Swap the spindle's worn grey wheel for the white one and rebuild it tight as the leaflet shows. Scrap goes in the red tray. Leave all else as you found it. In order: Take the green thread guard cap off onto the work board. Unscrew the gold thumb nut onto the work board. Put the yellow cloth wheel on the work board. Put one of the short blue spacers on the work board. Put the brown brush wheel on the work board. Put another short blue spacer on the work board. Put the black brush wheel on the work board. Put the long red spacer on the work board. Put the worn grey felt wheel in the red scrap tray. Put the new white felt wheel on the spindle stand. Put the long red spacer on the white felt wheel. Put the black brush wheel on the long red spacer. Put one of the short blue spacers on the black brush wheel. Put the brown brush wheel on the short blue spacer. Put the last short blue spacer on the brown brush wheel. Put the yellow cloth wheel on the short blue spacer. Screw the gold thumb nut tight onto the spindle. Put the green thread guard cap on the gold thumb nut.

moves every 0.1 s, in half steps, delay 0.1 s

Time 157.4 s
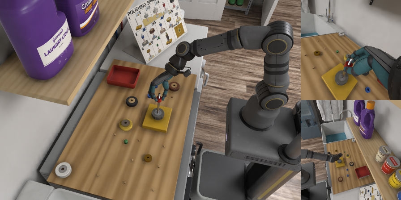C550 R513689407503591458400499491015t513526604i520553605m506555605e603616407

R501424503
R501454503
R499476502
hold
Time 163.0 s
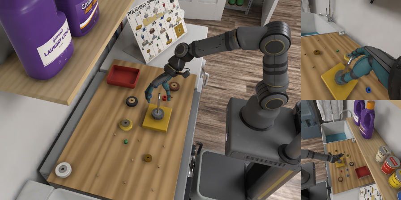C550 R512696407504591458400500491070t513498605i520581605m506580606e600617407

R503602504
R501578503
R501548503
hold
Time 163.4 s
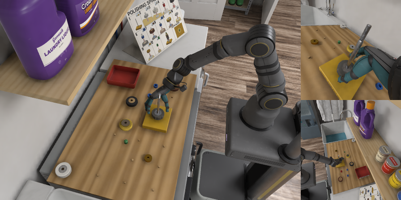C550 R512714407504591458400500491070t513498605i520581605m506580606e591621410

hold
hold
hold
Rt500502500i500497500m500498500
Rt500507500i500491500m500492500
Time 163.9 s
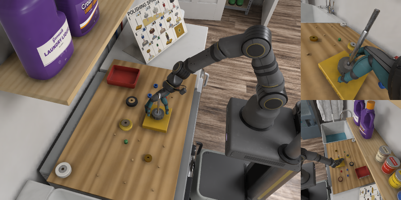C550 R512717407503591458400499491070t513498605i520581605m506580606e589622410

Rt500511500i500488500m500489500
Rt499502500i500499500m500500499
Rt500505500i500498500m500498499
Rt500511499i500495500m500495499
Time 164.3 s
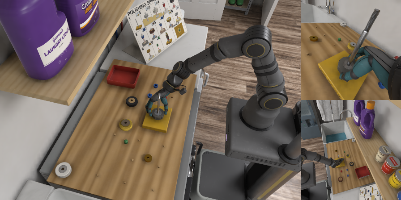C550 R512717407503591458400500491054t513505605i520572605m505572606e590622410

R500496500t501518499i499490500m500490499
R500484500
R500464500t501517498i499490499m500492499
R500434500
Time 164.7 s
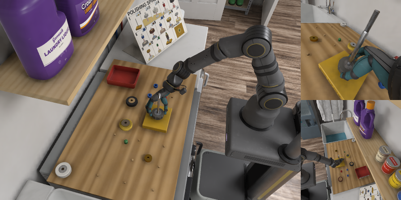C550 R512716407503591458400500491050t513508605i520571606m505571605e590622410

R500406500
R500382500
R500370500
R499366502
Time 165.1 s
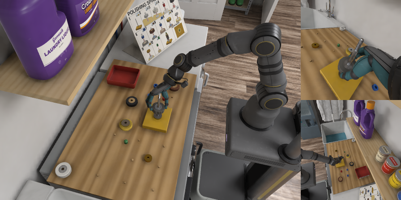C550 R512704407503591459400499491050t513508605i520570605m505570605e597618408

R501370503
R501386503
R501410503
R501444503
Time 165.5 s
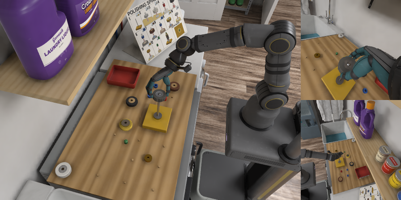C550 R512683407503591459400499491050t513508605i520570605m505570605e605615407

hold
R500488500
hold
hold
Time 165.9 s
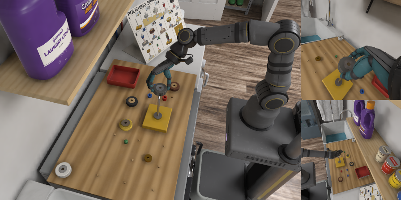C550 R512676407503591459400500491050t513508605i520570605m505570605e608614407

hold
R495486509
R489472517500502500500
R477470533500512500500
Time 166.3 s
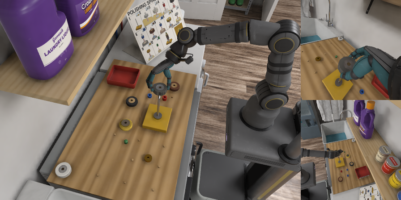C550 R512675407503591458400500491050t513508605i520570605m505570605e608614407

R463476550500522500500
R447486576502534501500
R431494596502542501500
R420496616503550499500
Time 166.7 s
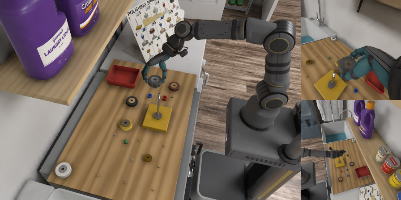C550 R506672416498591459400500503050t513508605i520570605m505570605e605615407

R413498628503554499500e423534512
R410500633503558499500
R409504635504560502500
R409516632504568502500
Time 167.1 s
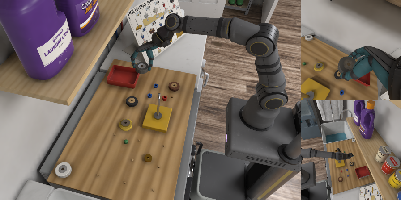C550 R493671435488592462405501532050t513508605i520570605m505570605e593620410

R411532629504572500500
R414554619504568500500
R419576606504554502500
R434602591504536502500
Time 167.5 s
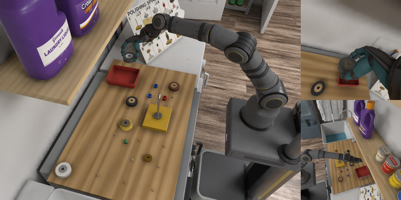C550 R479677455476592470423501564050t513508605i520570605m505570605e579630413

R448624577
R465634556
R475634537
R487614520
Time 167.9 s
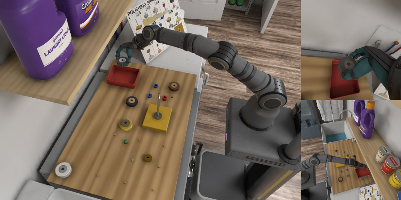C550 R471695467473593474430500572050t513508605i520570605m505570605e569645419

R494588511
R498554504
hold
hold
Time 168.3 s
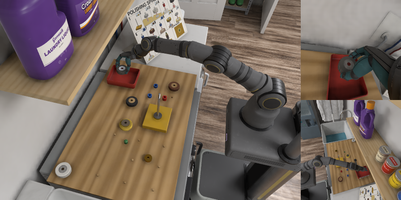C550 R469709468472592474431499572050t513508605i520570605m505570605e566651422

hold
hold
R502500501
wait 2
R500516500
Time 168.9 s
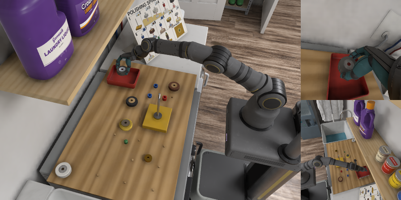C550 R469710468472592474431499572050t513508605i520570605m505570605e566651422

R499534502
R499556502
R500568500
R500564500
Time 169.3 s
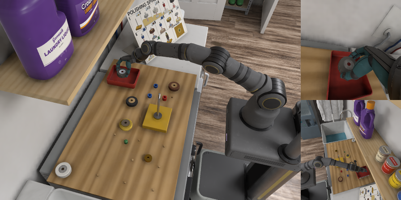C550 R469715469472592474431499572050t513508605i520570605m505570605e566653422

R500550500
R500530500
hold
hold
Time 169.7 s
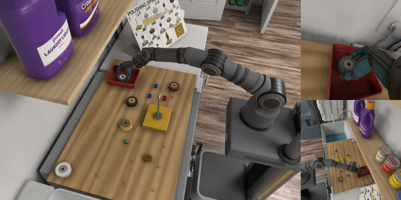C550 R469723468472592474431499572050t513508605i520570605m505570605e564657423

R502502501
hold
hold
hold
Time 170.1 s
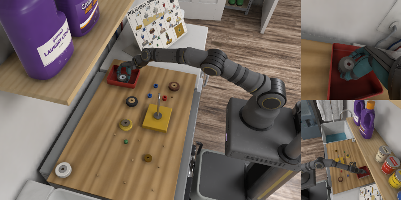C550 R469724468472592474431499572050t513508605i520570605m505570605e564657424

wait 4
R501500498500502500500t501509500i499496500m500496500
R501498498500504500500t500499500i500499500m500499500
R500496500500506500500i500501500m500501500
R502490501t500499500i500502500m500502500
R502472501t500499500i500503500m500503500
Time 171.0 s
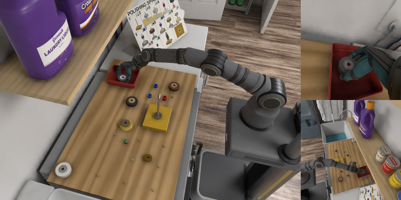C550 R469723468471592475432499574053t513506605i520571605m505571605e564656423

R501448498t500498500i500503500m500503500
R499414493t500495500i500505500m500505500
R502384483500502500500e513452468
R508370456497506501500e523432446
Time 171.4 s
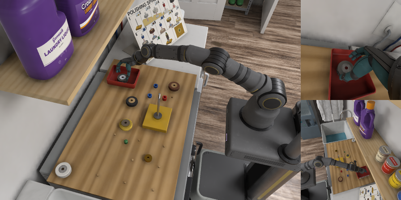C550 R469715468471592475433499574060t513503605i520576605m505576605e565653421

R518372426495512504500e534414423
R529402395492518510500e545406402
R536434378491524511500e555414393
R536464385491522511500e551434405
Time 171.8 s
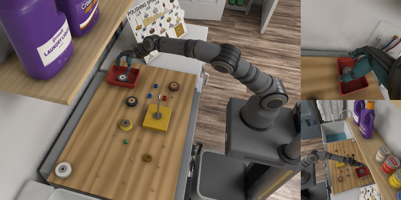C550 R472696456467591475438499578064t513501605i520577605m505577605e569641411

R529482406493518508500
R519494442495510504500
R510498469
hold
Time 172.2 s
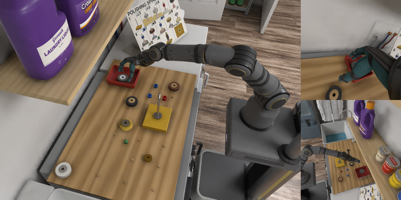C550 R476693442460588475446499584064t513501605i520577605m505577605e576632398

hold
hold
hold
B500501500
B501510500
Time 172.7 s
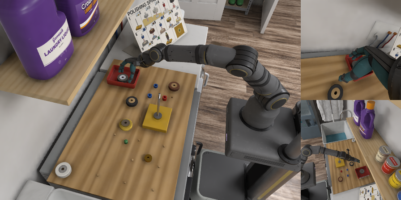C550 R476693441460588475446499584064t513501605i520577605m505577605e577632397

B503525500
B505539500
R497500494 B506547500
B506546500
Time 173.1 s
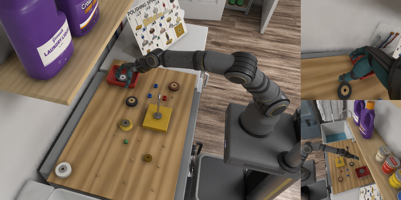C550 R472693430460588475446499584064t513501605i520577605m505577605e574632388

B504536500
B502520500
hold
B500501500
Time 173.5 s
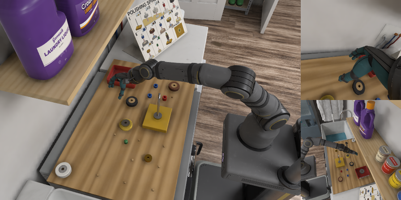C550 R468693417460588475446499584064t513501605i520577605m505577605e569632374

B500502500
B501503500
B501504500
B501505500
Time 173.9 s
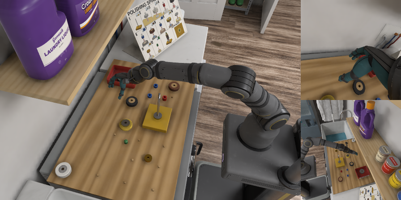C550 R467693416460588475446499584064t513501605i520577605m505577605e568632373

B501506500
B501507500
B501508500
B501508500
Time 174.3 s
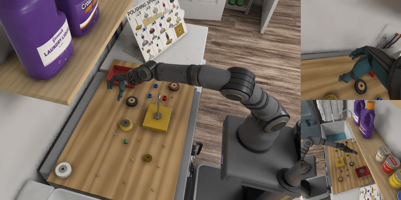C550 R466693414460588475446499584064t513501605i520577605m505577605e567632370

B501509500
B501510500
B501510500
B501510500
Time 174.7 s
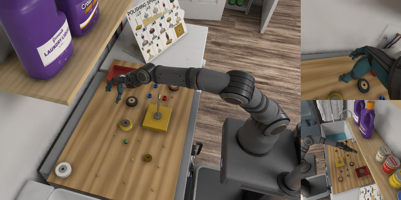C550 R465693410460588475446499584064t513501605i520577605m505577605e566632367

B501511500
B501511500
B501511500
B501511500
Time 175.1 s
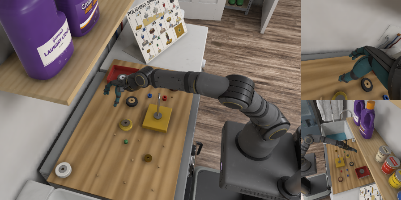C550 R464693406460588475446499584064t513501605i520577605m505577605e565632362

B502511500
B502510501
B501510501
B501509500
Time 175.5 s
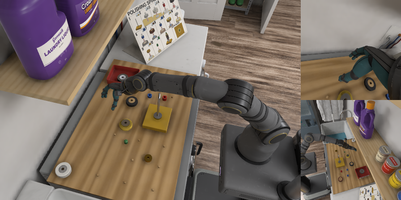C550 R462693401460588475446499584064t513501605i520577605m505577605e563632358

B501509500
B501508500
B501508500
B501507500
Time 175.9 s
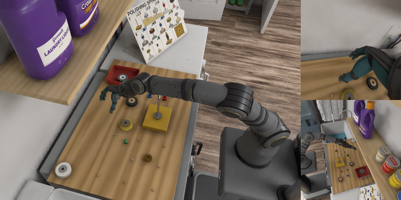C550 R461693398460588475446499584064t513501605i520577605m505577605e562632354

B501506500
B500505500
B500504500
B500503500
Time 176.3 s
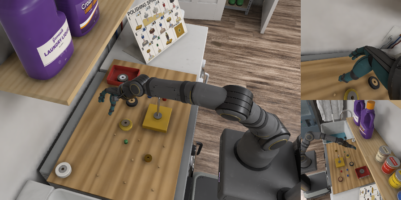C550 R460693395460588475446499584064t513501605i520577605m505577605e561632352

hold
hold
hold
B500501500
hold
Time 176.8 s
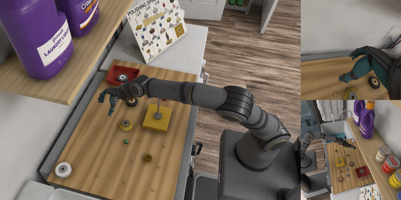C550 R460693395460588475446499584064t513501605i520577605m505577605e561632351

B501501500
B501501500
B500502500
B500503500
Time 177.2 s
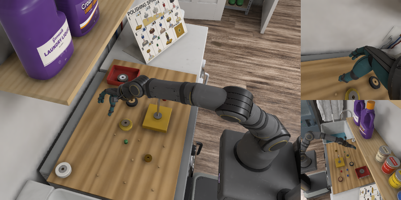C550 R459693395460588475446499584064t513501605i520577605m505577605e560632351

B500503500
B500503500
B501503500
B501503500
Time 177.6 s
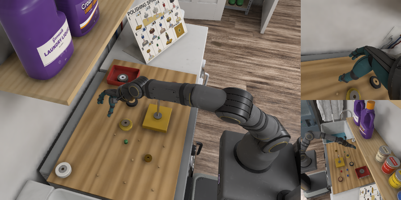C550 R459693393460588475446499584064t513501605i520577605m505577605e560632350

B500504500
B500504500
B501504500
B501505500
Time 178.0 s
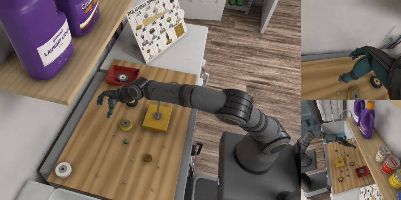C550 R459693392460588475446499584064t513501605i520577605m505577605e560632348

B501505500
B500505500
B501505500
B501506500
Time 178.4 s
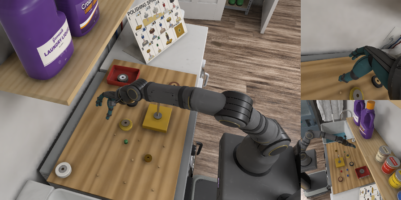C550 R458693390460588475446499584064t513501605i520577605m505577605e559632346

B501506501
B499492500
B499483500
hold
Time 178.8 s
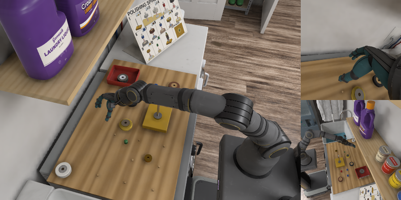C550 R458693388460588475446499584064t513501605i520577605m505577605e559632346

hold
hold
hold
hold
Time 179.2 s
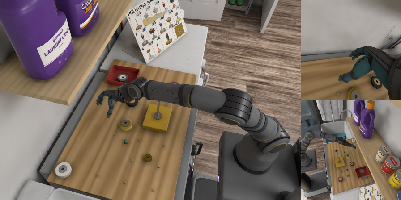C550 R458693392460588475446499584064t513501605i520577605m505577605e559632349

hold
hold
hold
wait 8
B500497500
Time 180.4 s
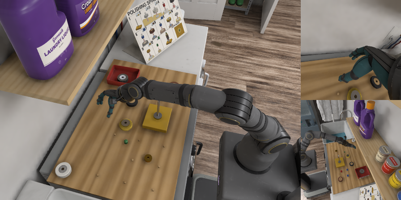C550 R459693393460588475446499584064t513501605i520577605m505577605e560632349

B499495500
B499494500
hold
B500506500
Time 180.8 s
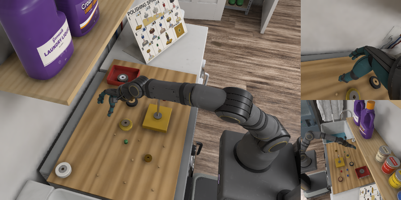C550 R459693394460588475446499584064t513501605i520577605m505577605e560632350

B498519500
B496534500
B494545500
B493550500
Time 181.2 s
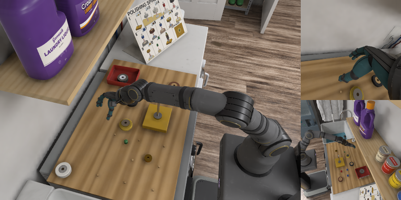C550 R459693388460588475446500584064t513501605i520577605m505577605e559632343

B493549500
B495541500
B497527500
hold
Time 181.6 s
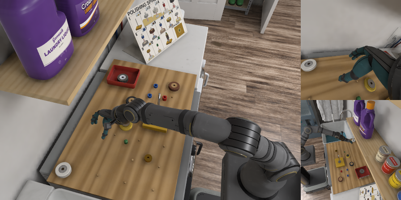C550 R457693366460588475446499584064t513501605i520577605m505577605e558632323

hold
hold
hold
hold
